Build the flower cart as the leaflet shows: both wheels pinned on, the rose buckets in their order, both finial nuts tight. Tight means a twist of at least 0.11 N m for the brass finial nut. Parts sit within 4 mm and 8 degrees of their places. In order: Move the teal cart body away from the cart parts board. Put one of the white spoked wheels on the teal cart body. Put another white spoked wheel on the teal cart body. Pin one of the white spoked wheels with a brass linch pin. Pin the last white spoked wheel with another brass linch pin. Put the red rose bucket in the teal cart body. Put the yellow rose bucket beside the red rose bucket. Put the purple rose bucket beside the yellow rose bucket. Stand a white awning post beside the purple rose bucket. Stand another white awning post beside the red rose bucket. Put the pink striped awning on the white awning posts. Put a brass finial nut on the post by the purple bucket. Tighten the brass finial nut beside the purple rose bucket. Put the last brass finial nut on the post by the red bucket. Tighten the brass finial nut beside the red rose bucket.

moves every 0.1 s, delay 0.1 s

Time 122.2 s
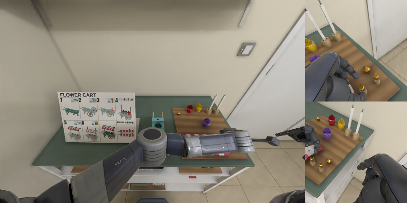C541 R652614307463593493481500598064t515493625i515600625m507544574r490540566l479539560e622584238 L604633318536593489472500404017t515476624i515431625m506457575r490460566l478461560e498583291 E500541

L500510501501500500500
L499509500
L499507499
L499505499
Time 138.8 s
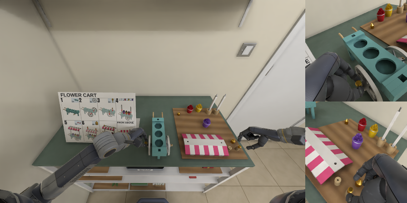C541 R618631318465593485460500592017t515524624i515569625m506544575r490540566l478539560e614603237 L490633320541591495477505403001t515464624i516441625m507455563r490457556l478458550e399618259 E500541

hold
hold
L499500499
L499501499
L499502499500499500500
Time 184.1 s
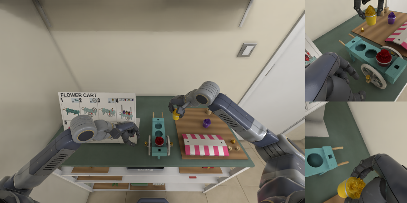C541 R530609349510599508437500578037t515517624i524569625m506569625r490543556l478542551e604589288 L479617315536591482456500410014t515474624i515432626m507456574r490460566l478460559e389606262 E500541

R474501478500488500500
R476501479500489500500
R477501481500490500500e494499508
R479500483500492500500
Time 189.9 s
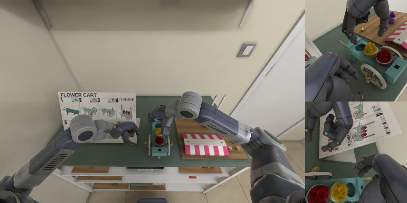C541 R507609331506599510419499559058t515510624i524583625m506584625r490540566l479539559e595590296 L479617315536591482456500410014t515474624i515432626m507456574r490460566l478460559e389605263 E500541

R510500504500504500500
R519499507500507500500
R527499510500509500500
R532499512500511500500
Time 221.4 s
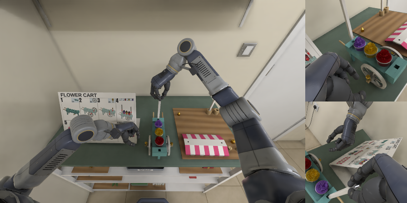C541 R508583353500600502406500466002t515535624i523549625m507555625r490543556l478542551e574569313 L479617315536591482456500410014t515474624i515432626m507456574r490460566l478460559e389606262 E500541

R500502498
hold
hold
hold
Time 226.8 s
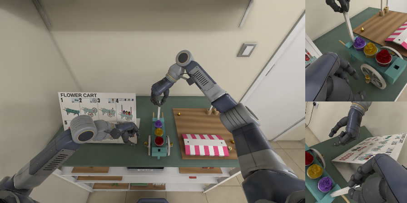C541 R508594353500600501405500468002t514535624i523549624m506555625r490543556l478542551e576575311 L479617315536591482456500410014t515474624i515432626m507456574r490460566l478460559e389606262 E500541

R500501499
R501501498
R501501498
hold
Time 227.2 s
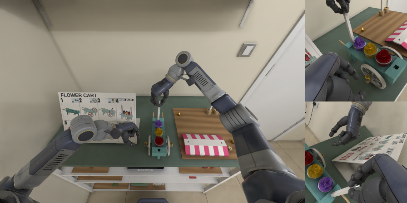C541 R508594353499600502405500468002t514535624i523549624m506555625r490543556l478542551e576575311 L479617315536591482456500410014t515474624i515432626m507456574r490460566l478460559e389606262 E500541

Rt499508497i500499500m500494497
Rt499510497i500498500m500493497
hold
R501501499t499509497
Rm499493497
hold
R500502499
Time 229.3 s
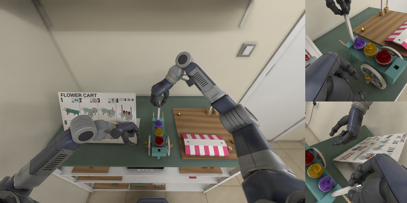C541 R508595353500600501405500468008t514532623i524552624m506559625r490543556l478542551e576576311 L479617315536591482456500410014t515474624i515432626m507456574r490460566l478460559e389606262 E500541

Rt501496501i500513501r500499504l500499503
Rr500497504l501498505
R501498499r500498504l500499504
R501496499i500501500
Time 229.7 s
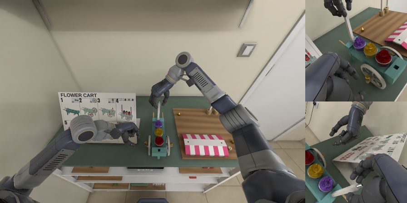C541 R508595353500600501405500468025t515526624i524566625m506567625r490540561l479540556e576576311 L479617315536591482456500410014t515474624i515432626m507456574r490460566l478460559e389606262 E500541

R501493499l500500502
R501491498r500500502
R501490498500501500500
R501489499
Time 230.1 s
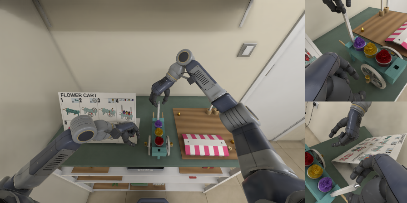C541 R509592353500600502405500468025t515526624i524567625m506567625r490540565l478539559e576574311 L479617315536591482456500410014t515474624i515432626m507456574r490460566l478460559e389606262 E500541

R500488499r500501501
R500486499
R501485499
R501484499
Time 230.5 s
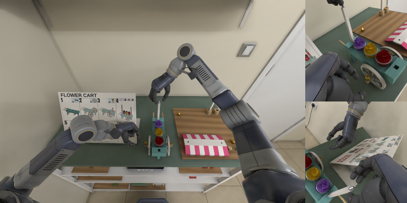C541 R509587353500600501405500468025t515526624i524567625m506567625r490540566l478539559e575571312 L479617315536591482456500410014t515474624i515432626m507456574r490460566l478460559e389606262 E500541

R501486499
R500492499
hold
hold
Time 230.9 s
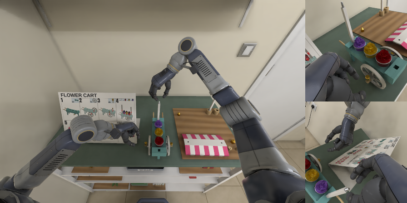C541 R509582353500600501405500468025t515526624i524567625m506567625r490540566l478539559e574568313 L479617315536591482456500410014t515474624i515432626m507456574r490460566l478460559e389606262 E500541

hold
Rt500499500i500501500
Rt500493501i499509502m500494497
Rt500480502i497523503m499482481
Rt500469500i494531500m499478464
Rt500469497i495528496m500486461
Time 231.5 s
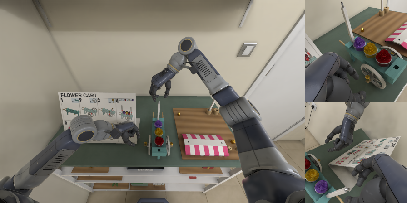C541 R509582353500600501405500468039t515514626i522584628m505553613r490540566l478539559e574568313 L479617315536591482456500410014t515474624i515432626m507456574r490460566l478460559e389606262 E500541

Ri494516496m501495471
Rm501500486
Rm501499493
hold
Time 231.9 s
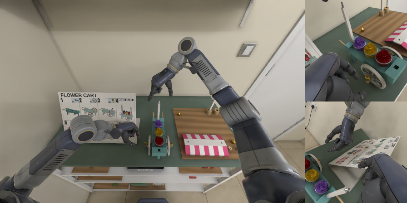C541 R509582353500600501405500468070t515489623i516605624m506544577r490540566l478539559e574568313 L479617315536591482456500410014t515474624i515432626m507456574r490460566l478460559e389606262 E500541

hold
hold
R507499500501503500500t500514502i500487502e507499498
R514499501500507501500t500518502i500483502
R520500502500511501500t500516501i500485501
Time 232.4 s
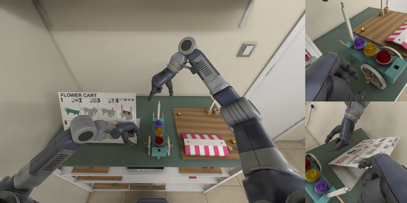C541 R510582353500600502405500470067t515491623i515602625m507543574r490540566l478539559e576568312 L479617315536591482456500410014t515474624i515432626m507456574r490460566l478460559e389606262 E500541

R524501503500513500500t500511500i500489500
R527500504499515500500t500512500i500490500
R528500504499516500500t500514500i500489500e523503488
R528500504500516500500t500512500i500489500
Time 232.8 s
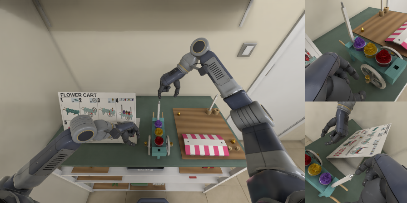C541 R520582355499600501401500489038t515510625i515583626m507543574r490540566l478539559e584570309 L479617315536591482456500410014t515474624i515432626m507456574r490460566l478460559e389606262 E500541

R529500505500516500500t500509500i500489500
R529500505500516500500t500500499i500496499
R528500505500515500500t501506498i501491498m500500497r500500498l501500499
R528499506500515500500t500499500i500499500m499500500r500499500l501500501
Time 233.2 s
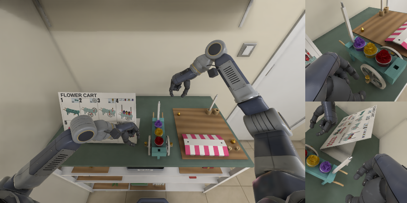C541 R532583358500600501401499514020t515522624i515571626m507543574r490540566l478539559e594573303 L479617315536591482456500410014t515474624i515432626m507456574r490460566l478460559e389606262 E500541

R528499507500515500500t500503500i500496500m499500500r500500499l501500500e515499489
R528500507500515500500t500506499i500494499m500500498r500500498l500500498
R528500508500515500500t500500501i499500500m500500501r500500501l500500501
R529500508500516500500t500503500i500498500m500500501r500500501l499500500
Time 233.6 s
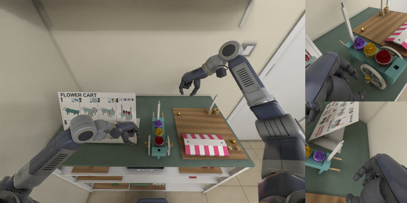C541 R545582361500600501407499537015t515525624i516566625m506543573r490540565l479539559e600573297 L479617315536591482456500410014t515474624i515432626m507456574r490460566l478460559e389606263 E500541

R530501508500517500500t500498501i500505501l500500502
R530502509500517500500i500503500e512499488
R530503509500517500500
R530503510500518500500i499501500
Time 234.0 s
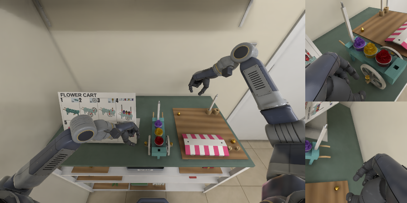C541 R556583365499600500417499556014t515526624i516567625m506543574r490540566l479539559e606573292 L479617315536591482456500410014t515474624i515432626m507456574r490460566l478460559e389606263 E500541

R529504511500518500500
R529505512500518499500
R529505512501518499500
R528505512501518500500
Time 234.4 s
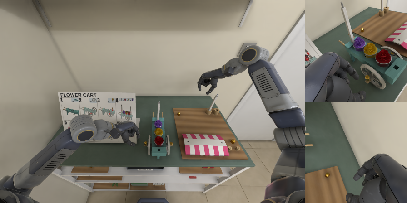C541 R571585371499600500439500579016t515525624i515570625m506543574r490540566l479539560e609574289 L479617315536591482456500410014t515474624i515432626m507456574r490460566l478460559e389605263 E500541

R527505511500517500500e504497495
R525506511500516500500
R524505511500516500500
R523506510500515500500
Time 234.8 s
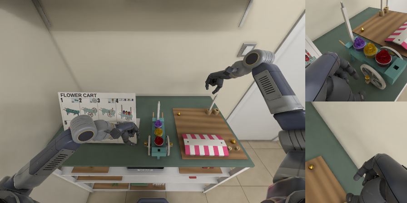C541 R584588376499600501461499592016t515525624i515570625m506543574r490540566l479539560e610573286 L479617315536591482456500410014t515474624i515432626m507456574r490460566l478460559e389606262 E500541

R521505510501513499500
R519505509500511499500
R517505508500509500500
R515506507501508500500
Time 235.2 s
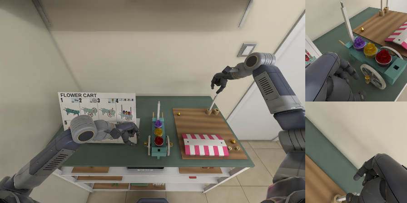C541 R593591381500600500481500598016t515525624i515570625m506543574r490540566l479539560e610573287 L479617315536591482456500410014t515474624i515432626m507456574r490460566l478460559e389606262 E500541

R513507506501508500500
R512507506500507500500
R511506506500506499500
R508505505500505499500
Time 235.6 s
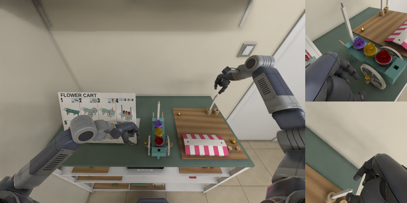C541 R600594385499600500493499600016t515525624i515570625m506543574r490540566l479539560e610574287 L479617315536591482456500410014t515474624i515432626m507456574r490460566l478460559e389606262 E500541

R507505504500505500500
R505504502e500498501
R503503501501502500500
R502501500
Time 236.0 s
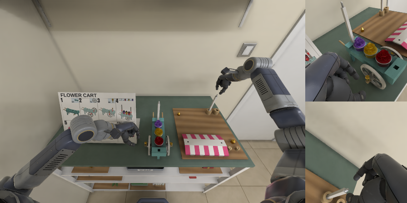C541 R603597387499600500499500600016t515525624i515570625m506543574r490540566l479539560e609573288 L479617315536591482456500410014t515474624i515432626m507456574r490460566l478460559e389606262 E500541

hold
hold
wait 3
R498498499
hold
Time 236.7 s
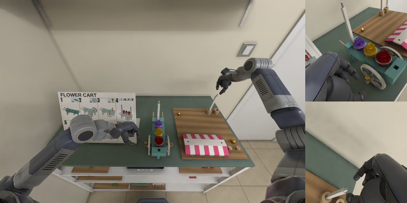C541 R604597387499600501501499600016t515525624i515570625m506543574r490540566l479539560e609573288 L479617315536591482456500410014t515474624i515432626m507456574r490460566l478460559e389605263 E500541

hold
hold
R501502499t500502500i500499500
R501506498499500499500t500507499i501495499m500500499r500500499l500500499
R501510498t500502500i500499500m500500501r500500501
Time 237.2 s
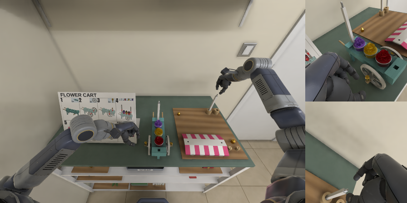C541 R604597387499600501501499600016t515525624i515569625m506543574r490540566l479539560e609573288 L479617315536591482456500410014t515474624i515432626m507456574r490460566l478460559e389605263 E500541

R500512498t500505499i500496499m500501500r500500499
R501512498t500498500i500499500m500501501r500500501l500500501
R501512499t500502500r499500500l501500500
R500513499t500506499i500495499m500500498r500500498l500500498
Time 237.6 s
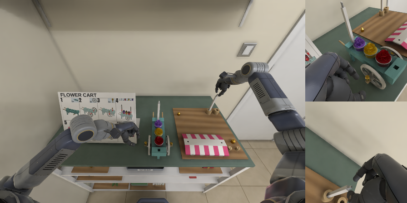C541 R604602387500600500501500600010t515530624i516566625m506544574r490540565l479539559e609576287 L479617315536591482456500410014t515474624i515432626m507456574r490460566l478460559e389605263 E500541

R499513499t501511498i501491498m500500497r500500497l501500497
R499509498t500496501i500501501m500500501r500500501l500500501
R499506498m500500502r500500502l500500502
R499503498i499506501
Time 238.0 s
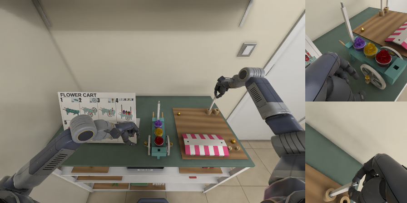C541 R604608387500600500501500600002t516535623i516561624m506544572r490540564l479539558e609579286 L479617315536591482456500410014t515474624i515432626m507456574r490460566l478460559e389605263 E500541

Ri499502500
Rt500499500
hold
Rt500506499i500497500
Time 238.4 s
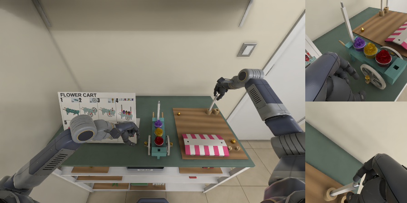C541 R604609387500600500501500600013t515527625i515566625m506544574r490540566l479539560e609580286 L479617315536591482456500410014t515474624i515432626m507456574r490460566l478460559e389605263 E500541

R499498500t500506500i500496500
R499498501i500496500
Rt500504500i500496500
Rt500504500i501496500
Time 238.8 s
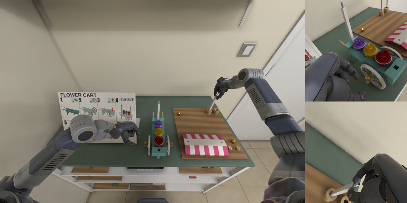C541 R604609387500600500501500600006t515532625i515563625m506544574r490540566l479539560e609580286 L479617315536591482456500410014t515474624i515432626m507456574r490460566l478460559e389605263 E500541

R499499499t500505500i501495500
Ri500495500
Rt500501500i500499500
Rt500505498i500496498r500500499l500500499
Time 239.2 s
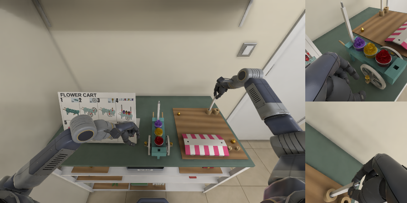C541 R604609387500600500501500600001t515536625i516559626m506544574r490540566l479539560e609580286 L479617315536591482456500410014t515474624i515432626m507456574r490460566l478460559e389605263 E500541

Rt501510497i502492497m500500497r500500497l500500497
Rt501512496i502489496l501500497
Rm500500497r500500497
Ri501489496m500500497r500500497l501501498
